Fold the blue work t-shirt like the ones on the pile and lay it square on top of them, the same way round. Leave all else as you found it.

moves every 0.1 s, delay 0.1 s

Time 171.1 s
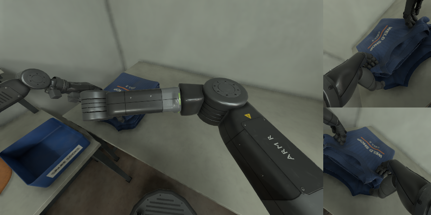C547 R458595328490599512527491596057t515511625i521583625m504583626r487584622l472586610e535548298 L411597351507600507436510424061t514489624i521412625m504413625r487416622l472414609e367553258 E505538

Li500502501m501500500
Li500503500m501501500
R502494500t500498500i500501500m500502500r500501500 L502495500t500501500i500502500r500499500l501499500
R503487502 L503486502
R504481504m500501500e501481499 L504478504m499501501
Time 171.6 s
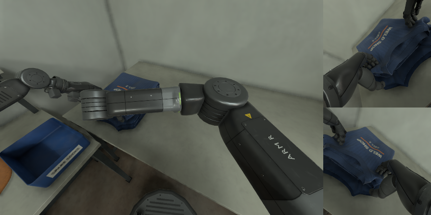C547 R458593328490599512527491596059t514510625i521584625m504584626r487584622l473586610e535548298 L411596352507600507436510424060t515490624i521415626m505414625r487416622l472413609e367553258 E505538

R505480505e501476498 L504475505
R505479505 L504475505m499501500
R504479504e501484498 L504476505
R504480504e501481497 L505477505
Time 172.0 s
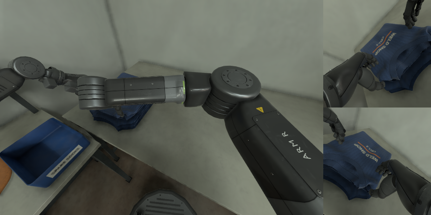C547 R459586330490599512527491596060t514509625i521584625m504584626r487585622l473586610e536541298 L412587354507600507436510424060t514490624i521415626m504415626r487416622l473413609e368552260 E505538

R505480505e501478496 L505477505
R506480505 L505476504
R506481504 L505476504
R505484503 L504480504
